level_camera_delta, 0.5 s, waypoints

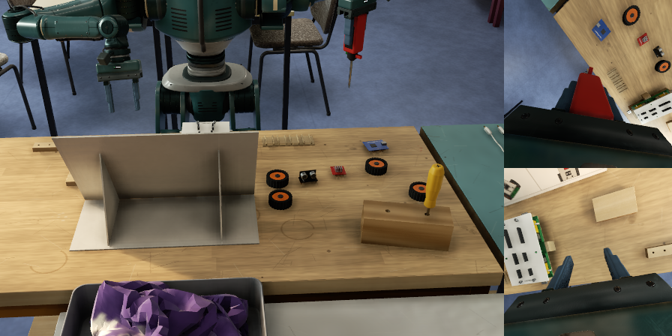R -342 697 1404, 8 94 -33, -100 7 -6, 57. L 280 558 1545, 0 100 0, -72 0 -70, 42. Base. Camera 844, 0 54 84, 100 0 0

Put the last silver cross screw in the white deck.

R500500500 L480521492500517500490 B500500500
